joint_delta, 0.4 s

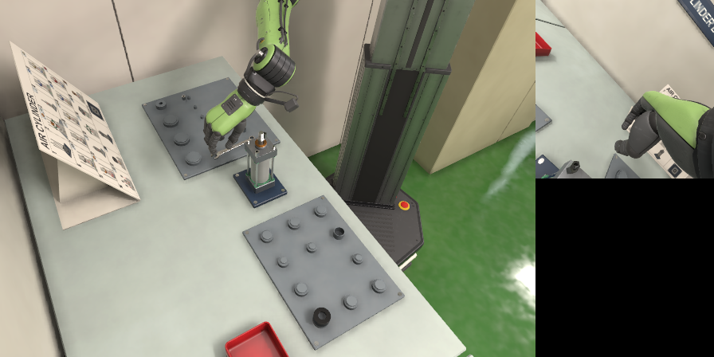R joints -8 43 100 -73 58, 420 -491 173, -5 -21 -98, 68 -72 12, 12, tips 15 28 124, 15 66 126, 6 43 74, -10 40 66. Torso joints 945. Base. Camera 1085 -334 881, -64 -5 -77, -11 99 3

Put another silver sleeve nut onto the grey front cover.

R402552446712485501t500500500i500500500m500500500r500500500 B500500500
